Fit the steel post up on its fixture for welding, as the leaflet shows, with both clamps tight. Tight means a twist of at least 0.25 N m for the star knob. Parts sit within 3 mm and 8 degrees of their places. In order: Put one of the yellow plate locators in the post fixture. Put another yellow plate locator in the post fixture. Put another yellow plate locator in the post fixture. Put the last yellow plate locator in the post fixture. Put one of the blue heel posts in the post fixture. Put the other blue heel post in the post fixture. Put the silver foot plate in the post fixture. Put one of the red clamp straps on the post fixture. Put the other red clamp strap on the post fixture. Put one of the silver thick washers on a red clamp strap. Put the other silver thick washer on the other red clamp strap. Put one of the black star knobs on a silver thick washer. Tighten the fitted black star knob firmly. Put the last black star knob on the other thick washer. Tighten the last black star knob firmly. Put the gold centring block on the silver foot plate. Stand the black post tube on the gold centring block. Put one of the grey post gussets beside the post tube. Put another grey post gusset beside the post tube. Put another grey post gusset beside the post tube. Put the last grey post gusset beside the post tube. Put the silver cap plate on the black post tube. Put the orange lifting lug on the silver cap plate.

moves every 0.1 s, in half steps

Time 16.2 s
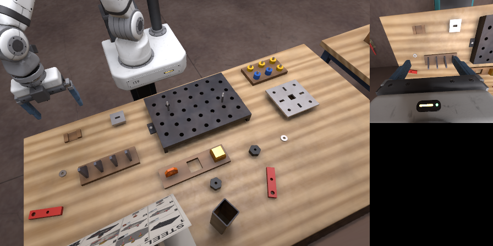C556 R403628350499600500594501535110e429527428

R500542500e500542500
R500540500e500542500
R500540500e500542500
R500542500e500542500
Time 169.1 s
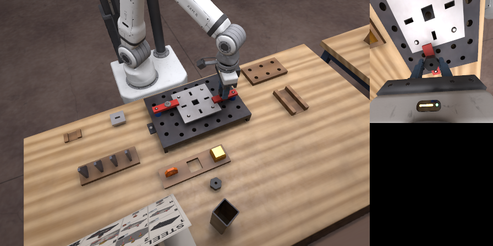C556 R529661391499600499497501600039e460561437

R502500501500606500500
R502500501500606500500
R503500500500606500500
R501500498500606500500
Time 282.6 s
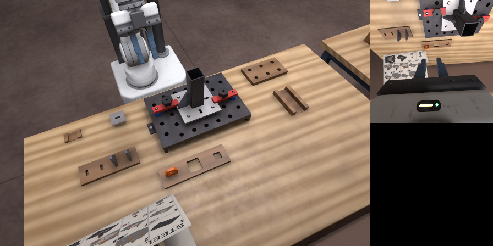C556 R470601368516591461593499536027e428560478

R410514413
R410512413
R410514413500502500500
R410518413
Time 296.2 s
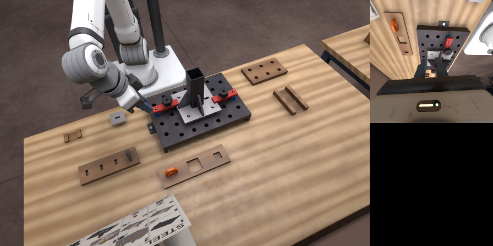C556 R464631353538591518458499591027e438559431

R464528468499578502500
R461528469500578500500
R459528467500578500500
R458528469499578502500
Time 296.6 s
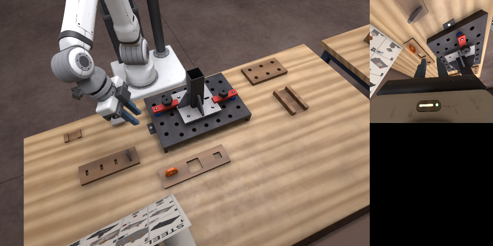C556 R457637346542591495516499599027e436558437

R458532469499578502500
R458536469499578502500
R458544469500576500500
R460552473500576500500
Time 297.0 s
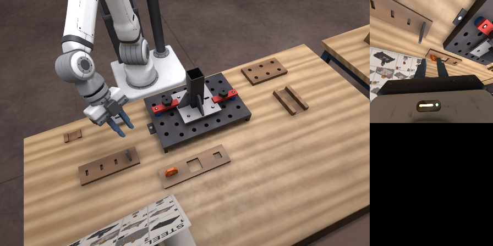C556 R449645339532591473567499574027e436558440

R468564479499576502500
R481568486499568502500
R490554493500542500500
R497536498500518500500
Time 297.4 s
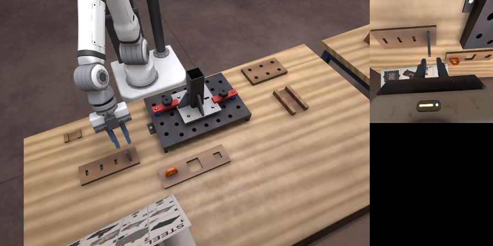C556 R444658335516591461593499536027e437558438

R497520500
R499510502
R500504500
R500504500
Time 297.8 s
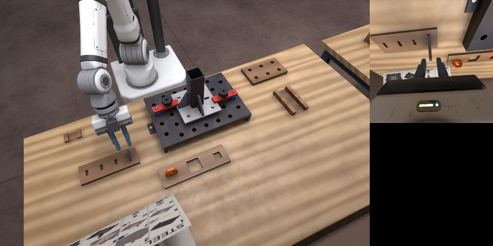C556 R444661335515591461594499534027e437558437

hold
hold
hold
R497516500
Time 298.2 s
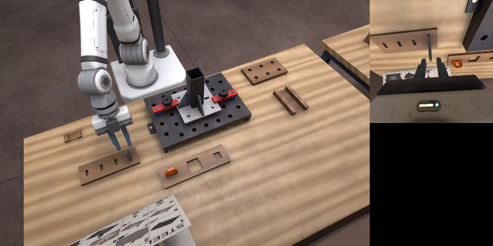C556 R444662335515591461594499534027e437558436

R496532499
R496546499
R498548503
R498540503
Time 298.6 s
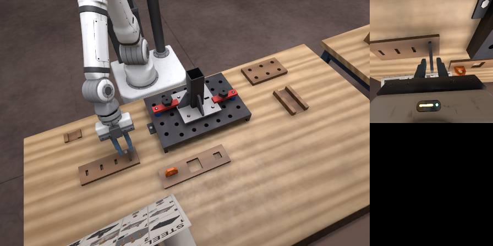C556 R443671336515591461594499534027e436559431

R499526502
R500512500
hold
hold
R500498500500500500474
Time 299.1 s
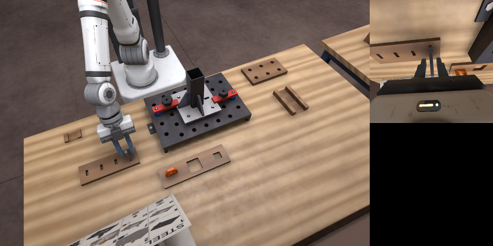C556 R443674336515591461594499534027e436560429

hold
R500500500
hold
hold
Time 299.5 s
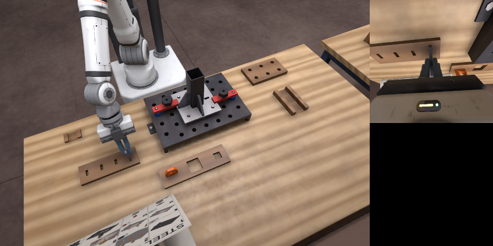C556 R443674336515591461594499534008e436560429

hold
hold
hold
R500478500
R502454501
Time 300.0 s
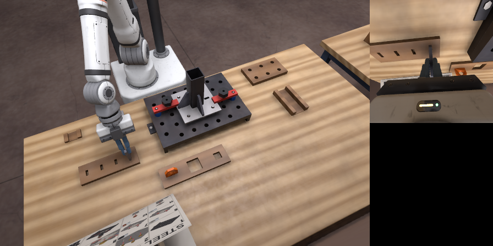C556 R443671336515591461594499534008e436560430

R505436504500506500500
R511428508500512500500
R526422519500516500500
R542420531500518500500
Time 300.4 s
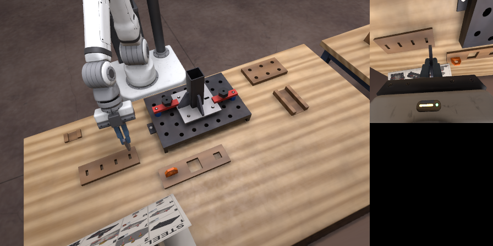C556 R447655338511591460597499525008e437557441

R558422543500524500500
R567424550500528500500
R574424555500530500500
R578426556500530500500
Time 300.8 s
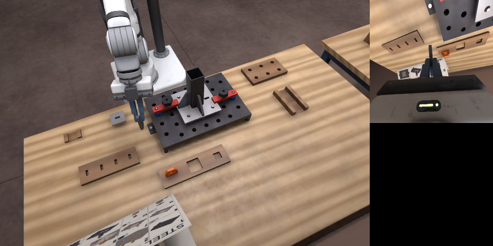C556 R462639349502591458600500504008e436557458

R580424557501532498500
R579420558501534498500
R578420560501534498500
R580422560501536498500
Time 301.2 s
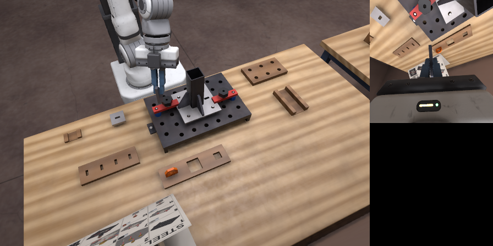C556 R479622361492591459598500479008e431558463

R583424556501536498500
R582426554501536498500
R578428556500536500500
R574428558500538500500
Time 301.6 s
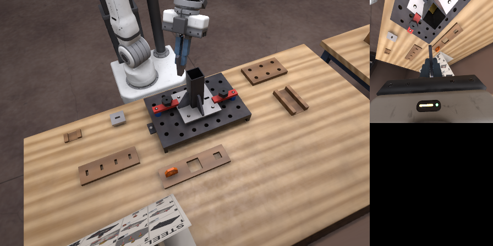C556 R495605373481591462589499453008e433557457

R574432558501538498500
R576444559503536500500
R576486559503534500500
R571534555502534501500
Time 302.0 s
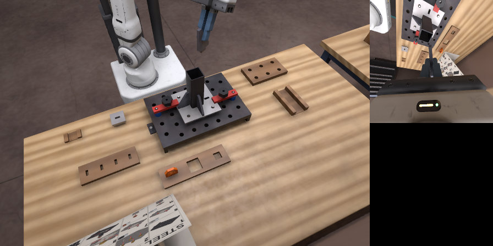C556 R511598385472591469573499432008e444557449

R544578538502534501500
R519606519501534498500
R502620507501532498500
R500624503501530498500
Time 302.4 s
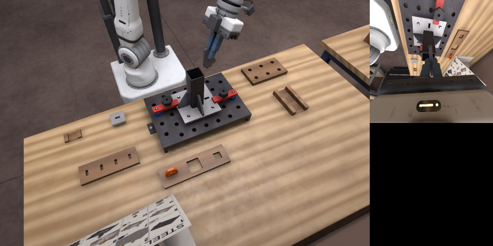C556 R515621388465591477554499416008e451558446

R499626502500528500500
R498622503500526500500
R500612503501520498500
R503596502501516498500
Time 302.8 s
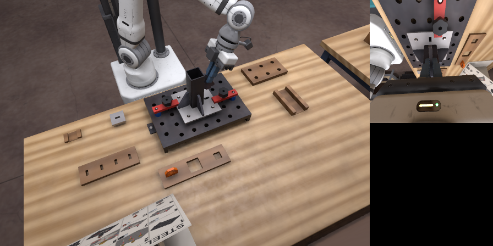C556 R514646389462591483538499408008e458560442

R500566503500510500500
R500538503500506500500
R499518502
R498510499
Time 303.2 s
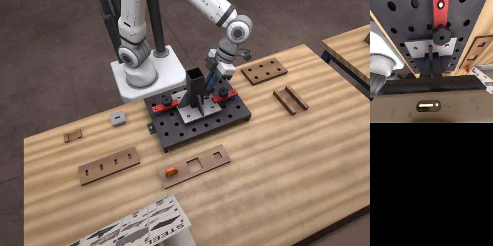C556 R514654389461591485534499406008e462561439

hold
R500502500
R500502500
hold
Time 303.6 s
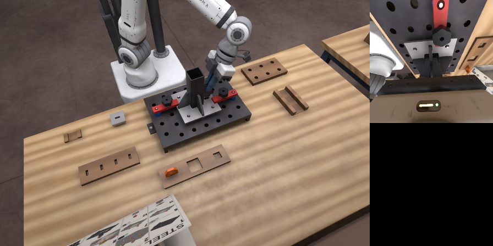C556 R514655389461591485534499406008e463561439

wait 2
R500500500
R497504498500498500500
R495506496
R497506498
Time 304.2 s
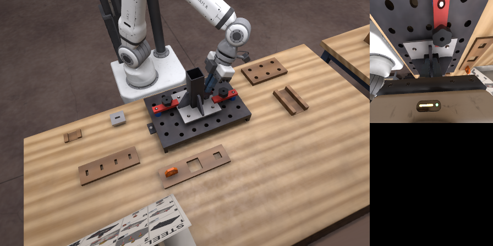C556 R514656388461591485535499406008e463561439

R500508500
R500510500
R500508500
R500508500
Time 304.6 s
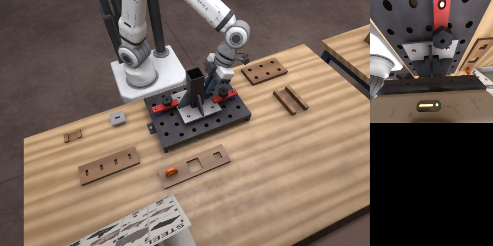C556 R514658388461591485535499406008e463561439

R500508500
R500508500
R500508500
R500510500
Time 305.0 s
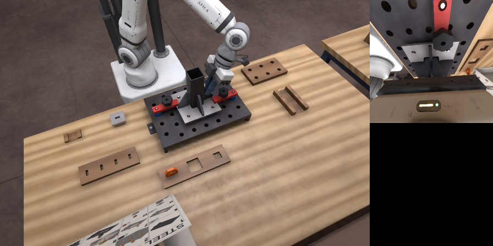C556 R514660388461591485535499406008e464562438

hold
R500512500501500498500
hold
R501500498500500500500
hold
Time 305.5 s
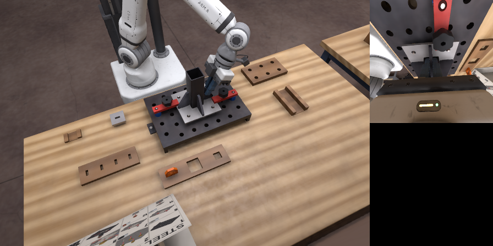C556 R514660388461591485535500406008e464562438

hold
hold
hold
R500500500500500500515
R500500500500500500512
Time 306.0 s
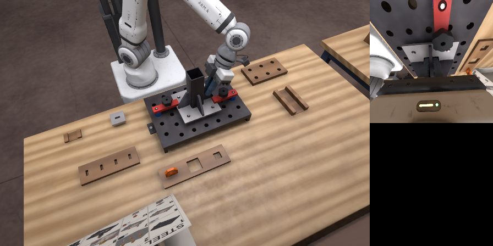C556 R514660388461591485535500406015e464562438

hold
R500500500
R500496500
R502476501
R500446503500500500540
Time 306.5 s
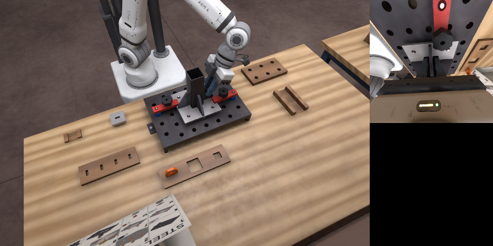C556 R514658388461591485535500406020e464561438

R502412501500500497540
R502388501501500496540
R500376500502500494540
R495376496503500492540
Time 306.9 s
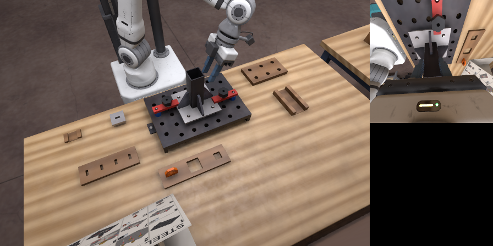C556 R514635389464592485535499406043e456559443

R473390490503500492500
R443412483504502491500
R413462473504502491500
R393512466504500491500
